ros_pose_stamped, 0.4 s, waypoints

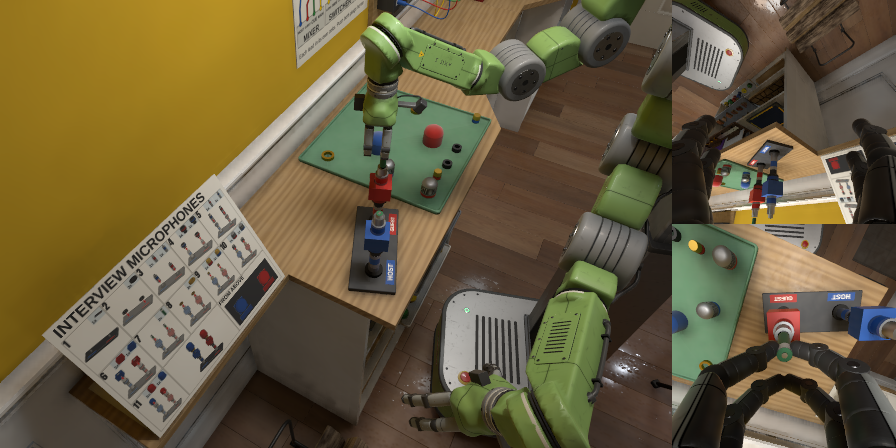R 503 22 258, 0 0 -100, -8 100 0, 8, tips 19 -11 146, 18 13 146, -18 5 145, -18 -5 145. L 304 503 181, 26 -43 -87, 85 52 0, 126, tips 18 74 147, 18 -74 147, -18 -74 147, -18 74 147. Base. Camera 435 830 946, 12 -64 -76, -98 -20 0
right_pose: {position: {x: 0.5030, y: 0.0219, z: 0.2581}, orientation: {x: -0.042, y: 0.999, z: 0.000, w: 0.001}}
right_gripper: {position: 0.0076}
right_thumb: {thumb_x: 0.0189, thumb_y: -0.0108, thumb_z: 0.1463}
right_index: {index_x: 0.0184, index_y: 0.0128, index_z: 0.1463}
right_middle: {middle_x: -0.0184, middle_y: 0.0051, middle_z: 0.1450}
right_ring: {ring_x: -0.0184, ring_y: -0.0054, ring_z: 0.1451}
left_pose: {position: {x: 0.3039, y: 0.5029, z: 0.1811}, orientation: {x: 0.471, y: 0.843, z: -0.126, w: 0.227}}
left_gripper: {position: 0.1261}
left_thumb: {thumb_x: 0.0184, thumb_y: 0.0740, thumb_z: 0.1466}
left_index: {index_x: 0.0184, index_y: -0.0741, index_z: 0.1465}
left_middle: {middle_x: -0.0184, middle_y: -0.0741, middle_z: 0.1465}
left_ring: {ring_x: -0.0184, ring_y: 0.0741, ring_z: 0.1465}
base: {forward: 0.0000, left: 0.0000, turn_left: 0.000}

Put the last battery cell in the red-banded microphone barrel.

right_pose: {position: {x: 0.5023, y: 0.0217, z: 0.2561}, orientation: {x: -0.042, y: 0.999, z: 0.000, w: 0.000}}
right_gripper: {position: 0.0000}
right_thumb: {thumb_x: 0.0189, thumb_y: 0.0046, thumb_z: 0.1393}
right_index: {index_x: 0.0184, index_y: -0.0102, index_z: 0.1353}
right_middle: {middle_x: -0.0184, middle_y: -0.0136, middle_z: 0.1352}
right_ring: {ring_x: -0.0184, ring_y: 0.0135, ring_z: 0.1352}
left_pose: {position: {x: 0.3040, y: 0.5029, z: 0.1811}, orientation: {x: 0.471, y: 0.843, z: -0.125, w: 0.227}}
base: {forward: 0.0001, left: 0.0001, turn_left: 0.000}
